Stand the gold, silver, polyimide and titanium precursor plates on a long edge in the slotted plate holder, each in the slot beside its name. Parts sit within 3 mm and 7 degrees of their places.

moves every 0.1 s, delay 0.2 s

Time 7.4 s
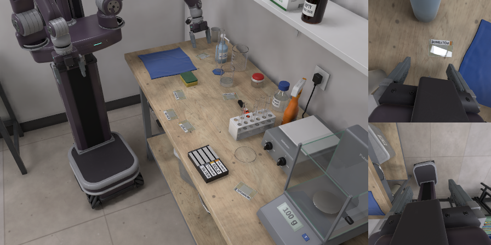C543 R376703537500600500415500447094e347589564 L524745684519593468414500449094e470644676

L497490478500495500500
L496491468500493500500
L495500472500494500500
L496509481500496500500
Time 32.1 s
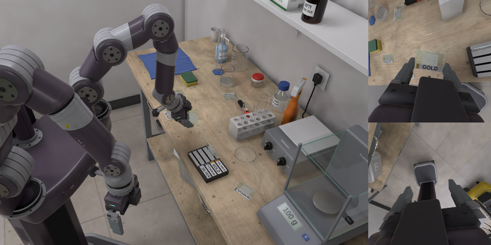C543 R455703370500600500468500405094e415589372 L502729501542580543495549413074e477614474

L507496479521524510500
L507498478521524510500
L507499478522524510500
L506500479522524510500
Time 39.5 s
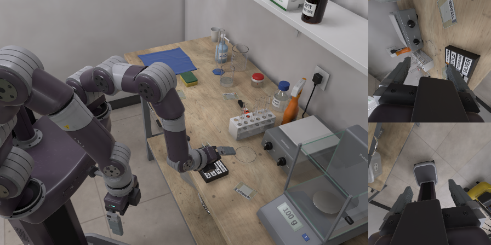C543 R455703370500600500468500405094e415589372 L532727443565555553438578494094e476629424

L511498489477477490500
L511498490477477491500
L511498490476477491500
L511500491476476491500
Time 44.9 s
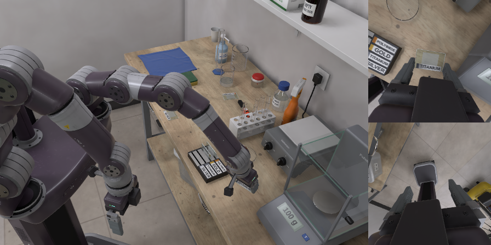C543 R455703370500600500468500405094e415589372 L549741426526593527573500431074e486642432

hold
L497493501
L496487503500501500500
L495483505503507501500
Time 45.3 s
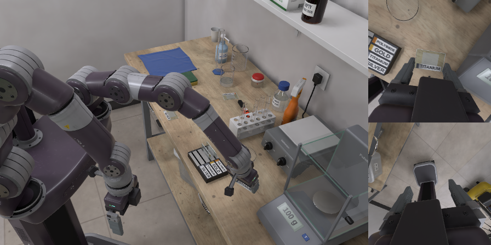C543 R455703370500600500468500405094e415589372 L549740426526593527573500431074e486642432

L494483507506514502500
L492484507511521503500
L491485508514525503500
L489487510517527503500
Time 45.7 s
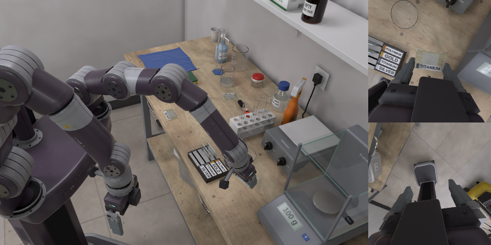C543 R455703370500600500468500405094e415589372 L547734429529591530558508419074e484634432

L488489511519527503500
L488491511521526503500
L488492511522526503500
L487493510522525504500
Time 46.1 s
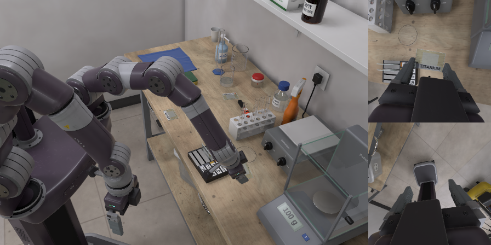C543 R455703370500600500468500405094e415589372 L543729433540583539522533408074e480628430

L486494510523524504500
L486495510523524505500
L486496510524524505500
L485497511524523506500
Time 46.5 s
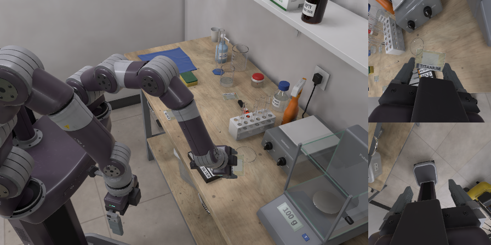C543 R455703370500600500468500405094e415589372 L538727437551571548486562423074e477627427

Re500500500 L485498512524522506500e500504491
L484500512525522507500
L484501513525521507500
L483502515525521508500
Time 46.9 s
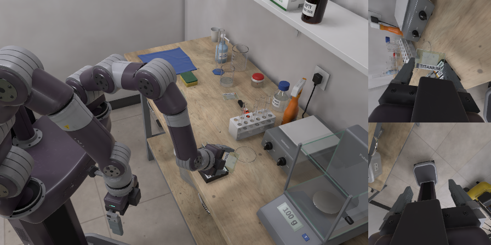C543 R455703370500600500468500405094e415589372 L532726442562558552458581459074e476628424

L483502516525521509500
L483502517525520509500
L483502517525520509500
L483502517525520510500
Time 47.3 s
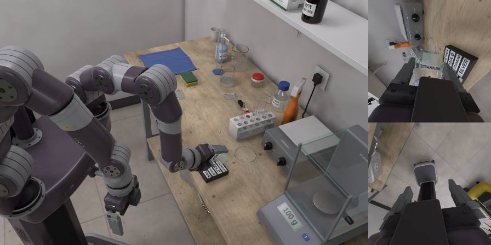C543 R455703370500600500468500405094e415589372 L525727448572548550442581506074e476631423

L483503517526520511500
L483505518526519511500
L483506519525518511500
L484507519526518511500
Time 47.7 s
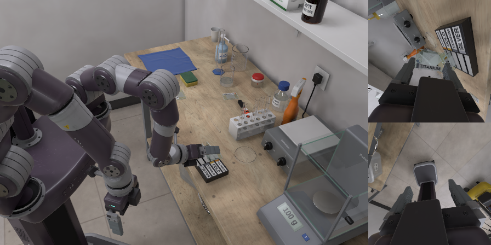C543 R455703370500600500468500405094e415589372 L518729455579542545439560551074e478637425

L485508519526517511500
L488509516523515509500
L491510513520512508500
L495509509516508505500
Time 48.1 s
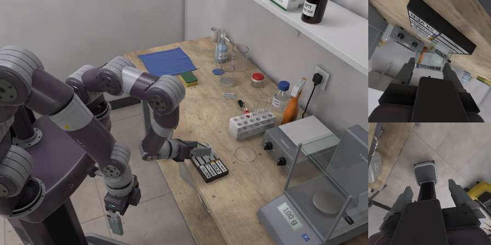C543 R455703370500600500468500405094e415589372 L513733463583539539449526582074e483645430

L497507505511505503500
L498506502505503502500
L499504501
L499502501
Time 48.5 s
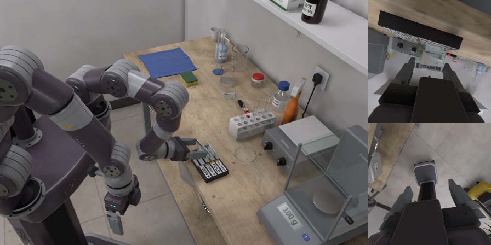C543 R455703370500600500468500405094e415589372 L511737465584538538456508589074e485651432

L499500501
hold
hold
hold
hold
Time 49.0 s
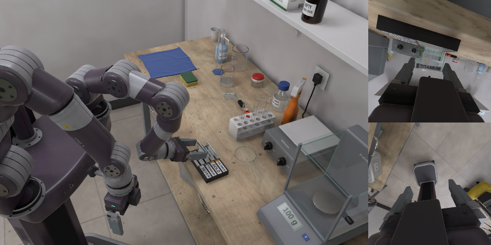C543 R455703370500600500468500405094e415589372 L511737466584538538456509589074e485652433

hold
L499503500
L499506500
L499506500
L498505500
L498503502
L498502503501501500500
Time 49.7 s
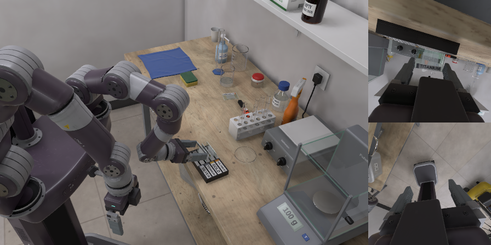C543 R455703370500600500468500405094e415589372 L511740466584538538456509589074e485654433

L498502502503500501500
L499503499505500502500
L499505499505500502500
L500507499504500502500
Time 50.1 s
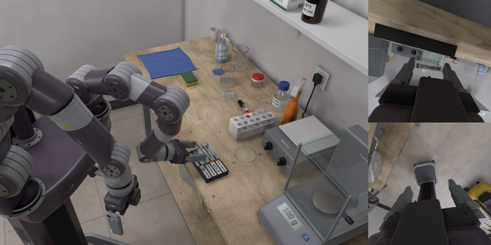C543 R455703370500600500468500405094e415589372 L511741466584538539456506590074e485656432

L500507500503500501500
L499506500
L499504500
hold
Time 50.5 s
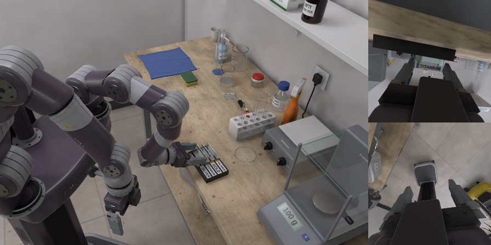C543 R455703370500600500468500405094e415589372 L511744466583537541456500590074e485659431

L499502500
hold
hold
L499502500498500501520
hold
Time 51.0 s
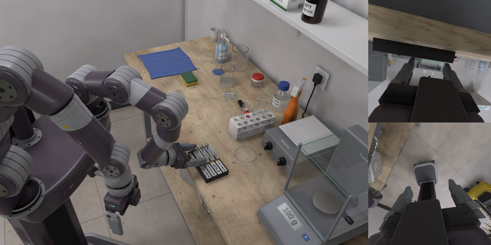C543 R455703370500600500468500405094e415589372 L511744465584536542456499590074e484660430

hold
hold
hold
L499499500500500500500
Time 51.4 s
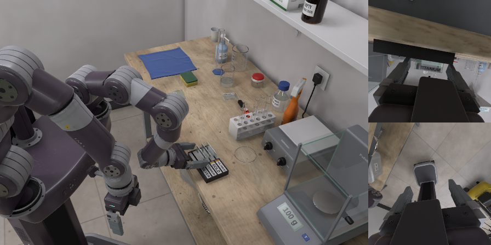C543 R455704370500600500468500405094e415589372 L511745465583537541456500590094e484660431

hold
hold
hold
L497493501
L495486502
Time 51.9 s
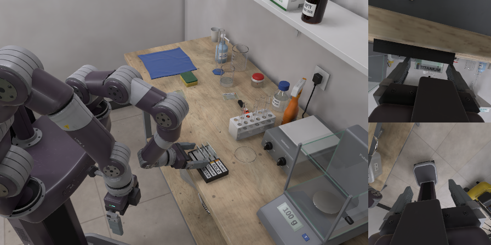C543 R455703370500600500468500405094e415589372 L511745465583537541456500590094e484660431

Re499500500 L491479506e503485501
L486475512498498499500
L484477517490492497500
L485482519482485494500
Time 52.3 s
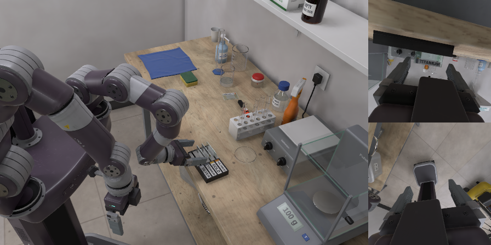C543 R455703370500600500468500405094e415589372 L509739467583538541456500590094e485653432

L486486520476481494500
L487487520474480494500
L487489520474479495500
L488492520473479496500e496466530
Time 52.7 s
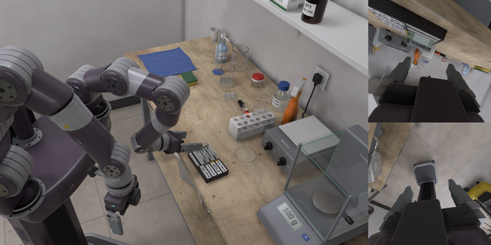C543 R455703370500600500468500405094e415589372 L503732475577545546439527574094e486643438

L489493521473479497500e491463538
Re503498500 L489492522474478497500e485461542
L489493522474478498500e481461543
L490494521474478498500
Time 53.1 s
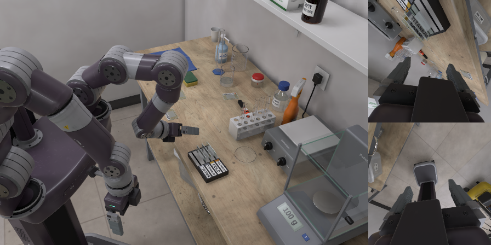C543 R455704370500600500468500405094e414590372 L498728484565559548424554536094e482627453

L490496522475477498500
Re501500500 L490495524476476498500e474469541
L490496525477476499500
L489496526477475498500
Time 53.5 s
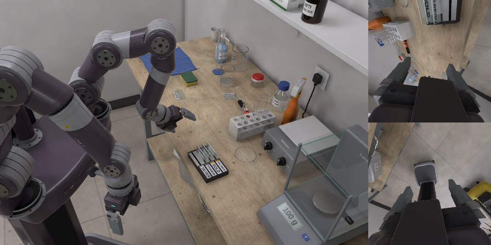C543 R455703370500600500468500405094e415589372 L494727493552574542422561488094e474614471

L489498527479474497500
L490500528480473496500
L489502528481473495500
L488503529483472494500
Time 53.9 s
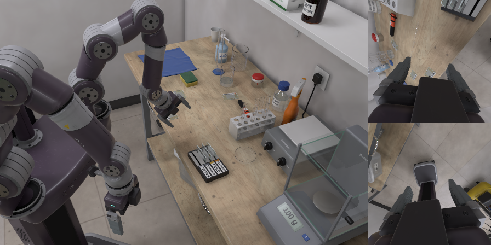C543 R455703370500600500468500405094e415589372 L490726504541585533438552442094e464607486

L488504530484471493500
L488506531485471491500
L487508530485472490500
L486510530485472489500
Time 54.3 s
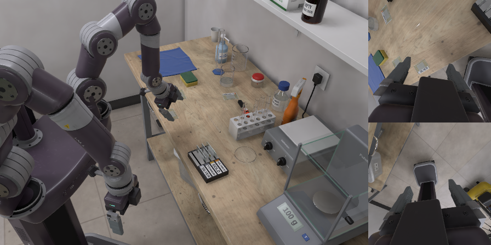C543 R455703370500600500468500405094e415589372 L486728517537589526474537411094e458608499

L486513530484472487500
L487516528484474487500
L489519522486479490500
L492521517489485493500
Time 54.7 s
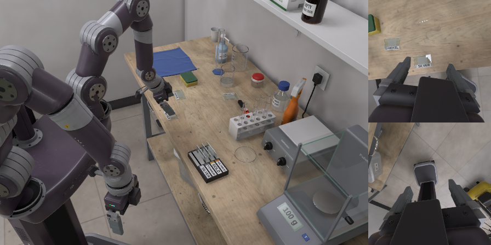C543 R455703370500600500468500405094e415589372 L481733530542588521517515403094e451615514

L495521510494492496500
L498518505
L499511501
L499505499
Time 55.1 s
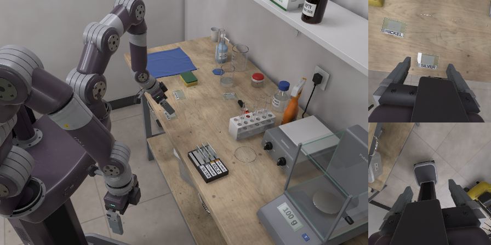C543 R455703370500600500468500405094e415589372 L478743537546587517536500407094e448624523

L499501500
hold
hold
L499499499
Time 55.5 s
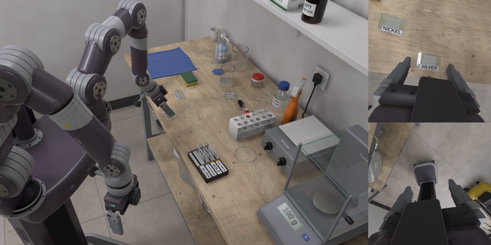C543 R455703370500600500468500405094e415589372 L478745537546587518535500407094e449626524

hold
hold
hold
L500499498
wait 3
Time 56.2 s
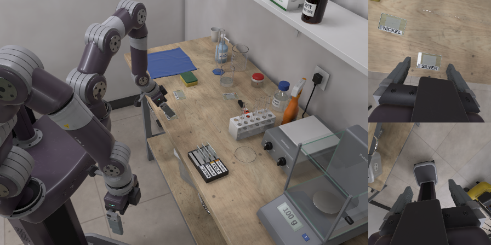C543 R455703370500600500468500405094e415589372 L478745537546587518535500406094e449626523

L499504499
L499510499
L499514499
L499514498
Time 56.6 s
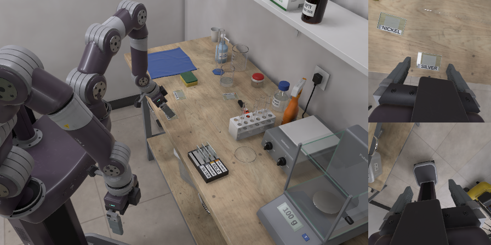C543 R455703370500600500468500405094e415589372 L478747537546587518535500406094e449628524

L499511498
L499507499
L499504499
L499502499
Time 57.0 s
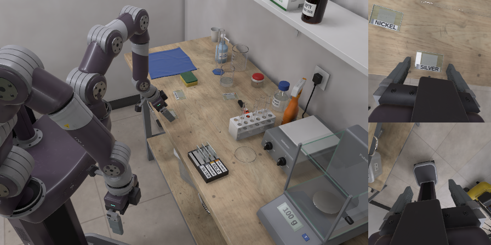C543 R455703370500600500468500405094e415589372 L478753537546587518535500406094e450633526

hold
L499500499500500499460
L499500499500500500460
L500500498500500500460
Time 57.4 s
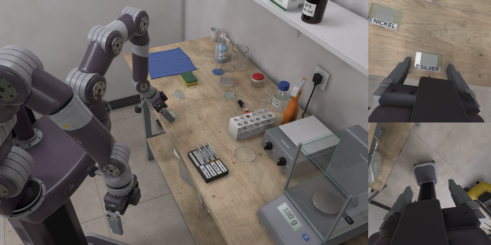C543 R455703370500600500468500405094e415589372 L478753537547586518536500407077e450634526

L500500498500499500490
L500500499500500500490
L500500499500500500490
hold
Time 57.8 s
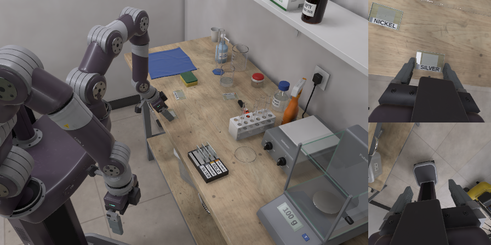C543 R455703370500600500468500405094e415589372 L478753537547587518536500407074e450634526

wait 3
L499497499
L499493499
L499485500
L499479499
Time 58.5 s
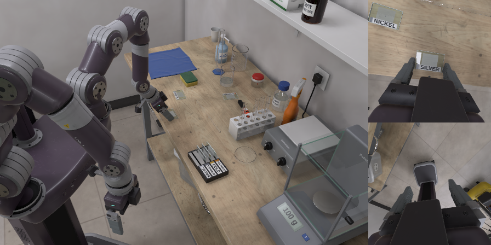C543 R455703370500600500468500405094e415589372 L478752537547587518536500407074e450633526

L500477499
L500479500
L499485500
L499490500
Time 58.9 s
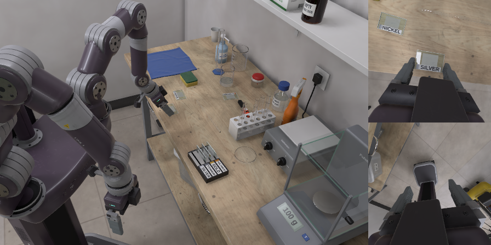C543 R455703370500600500468500405094e415589372 L478743537547587518536500407074e448624523

hold
hold
hold
L500492497
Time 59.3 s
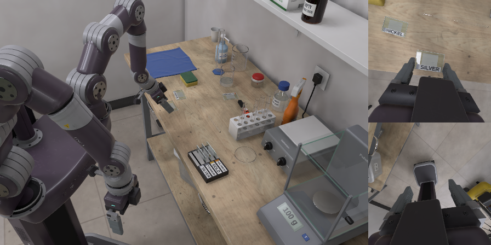C543 R455703370500600500468500405094e415589372 L478741537547587518536500407074e448622522

L501486494501501500500
L503483488505508502500
L506483481509515504500
L509484476513521506500
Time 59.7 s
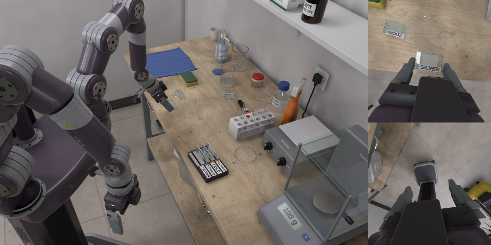C543 R455703370500600500468500405094e415589372 L478737535547586519532503405074e448618518

L511487472516525508500
L512490469517527509500e519489470
L512491467518528510500e521491468
L511492467519529511500e521492466
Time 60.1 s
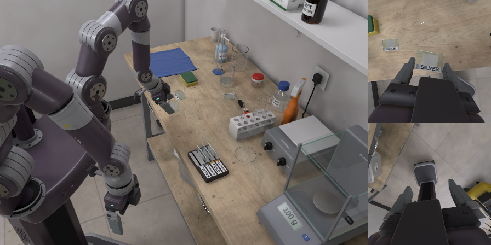C543 R455703370500600500468500405094e415589372 L483731523544587522497526404074e454612507

L510493466519529511500e520494464
L510494465518529511500e519496463
L511495465518529510500e519499463
L510497466518530509500
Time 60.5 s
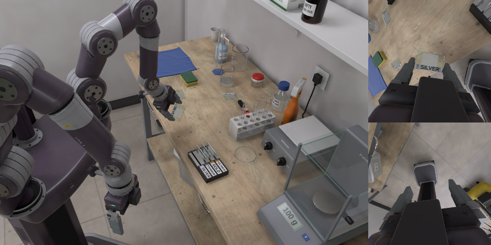C543 R455703370500600500468500405094e415589372 L488729509540587528453546425074e462609491

L509498466518531508500
L509499467518530507500
L509500467519530505500
L509500468519530504500
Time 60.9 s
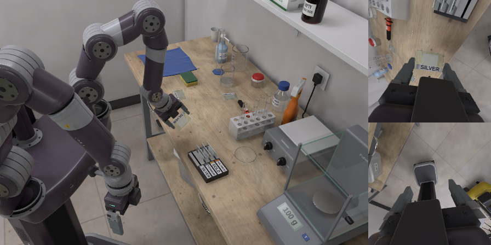C543 R455703370500600500468500405094e415589372 L492728495543584533422554467074e469610476

L510500468519530502500
L511501469520529500500
L510503469521528499500
L510504470523528499500
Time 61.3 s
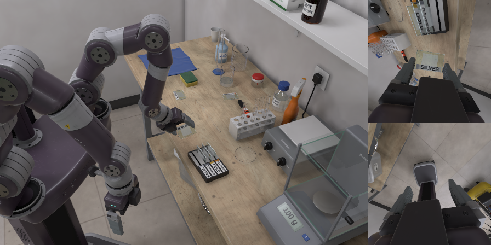C543 R455703370500600500468500405094e415589372 L497728482555575535417552519074e475617460

L511505472524527498500
L511506474525525498500
L510508476526523498500
L509510481524520499500
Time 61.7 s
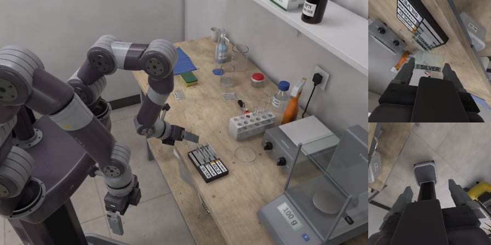C543 R455703370500600500468500405094e415589372 L502731470570562535434538565074e478629443

L507511486521516500500
L504510492516511501500
L502509496511508502500
L501507499
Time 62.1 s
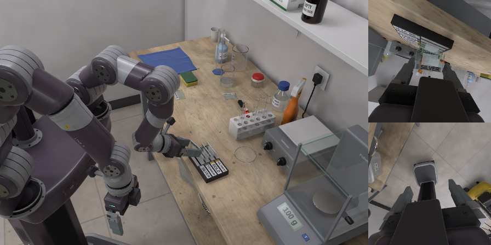C543 R455703370500600500468500405094e415589372 L505735463579551535453514587074e478641433

L500505500501501500500
L499502500500500500500
hold
hold
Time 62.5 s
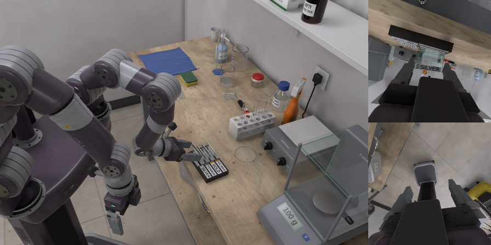C543 R455703370500600500468500405094e415589372 L506738463579550534456509589074e479644433

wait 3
L499500501
hold
L499499501
hold
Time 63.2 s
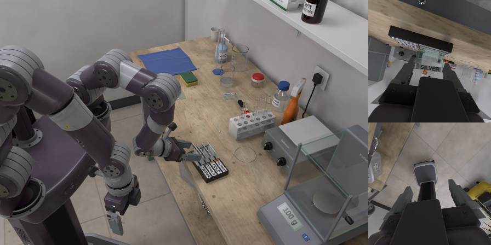C543 R455703370500600500468500405094e415589372 L506738463579550534456509589074e479644433

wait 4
L499502501
L498504501
L498505500
L499504500
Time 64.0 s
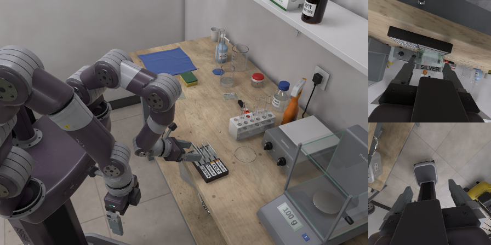C543 R455703370500600500468500405094e415589372 L506739463579550534456509589074e479645433

L498503501
L498502502501500500500
L498502501503500501500
L499503499505500502500
